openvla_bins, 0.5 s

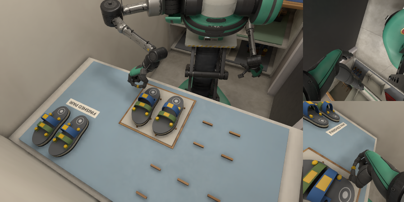R -65 -66 908, 5 72 69, -90 -26 33, 3, tips 18 34 106, 18 58 108, 6 44 64, -10 42 57, -22 41 53. L 639 -205 1223, 2 -29 96, -78 -60 -17, 96, tips 15 12 123, 21 -106 124, 4 -106 125, -13 -107 122, -28 -104 102. Base. Camera 1596, -10 -57 -81

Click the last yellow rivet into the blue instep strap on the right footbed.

166 148 109 128 128 128 0 128 128 128 128 128 128 128 128 128 128 128 128 128 128 128 128 128 128 128 128 128 255 128 128 128 128 128 128 128 128 128 128 128 128 128 128 128 128 128 128
